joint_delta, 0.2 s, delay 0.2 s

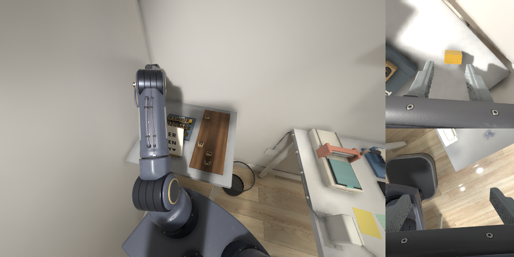R joints 33 -6 16 69 -18 110 -25, 296 -419 1235, 0 0 -100, 0 -100 0, 110. L joints 29 47 -30 54 9 69 100, 464 613 865, 0 -1 -100, 50 87 -1, 43. Torso joints 477. Base. Head 36 52. Camera 33 45 1483, 50 36 -79, 59 -81 0

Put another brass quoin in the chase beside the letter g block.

L508510501491503498501495 B500500500 E499500
